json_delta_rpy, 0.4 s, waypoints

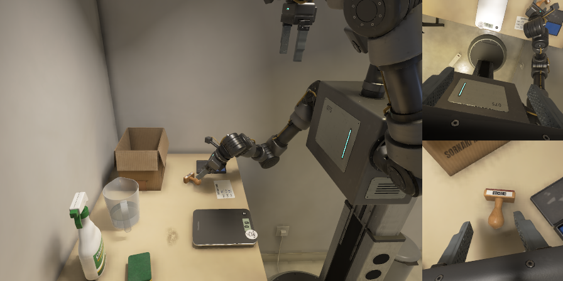R 548 -214 974, 59 -22 -77, -34 -94 0, 62. L 317 -5 1512, 0 0 -100, 0 -100 0, 110. Camera 574 720 1623, -6 -88 -47, -100 5 3

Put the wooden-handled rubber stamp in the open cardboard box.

{"right": {"position": {"x": 17.6, "y": -8.1, "z": -54.0}, "rotation": {"roll": 0.0, "pitch": 0.1, "yaw": 0.2}}, "left": {"position": {"x": -0.9, "y": -1.1, "z": 0.1}}}
